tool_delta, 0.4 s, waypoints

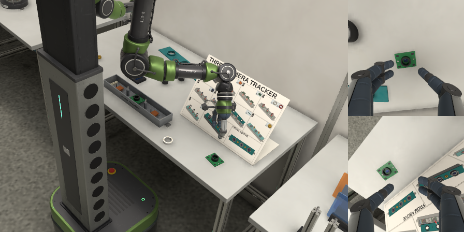R 258 1015 1170, -1 100 2, -12 -2 99, 51, tips 0 -34 146, 12 33 147, -12 34 147. L -126 1052 1949, 0 100 0, -51 0 86, 50, tips 0 34 146, 12 -33 147, -12 -33 147. Base. Camera 1123, 5 63 77, 100 -8 0

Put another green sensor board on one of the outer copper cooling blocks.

R492473506502499489501t500500500i500501500m500500500 L500500500500500500501t500500500i500500500m500500500 B500500500
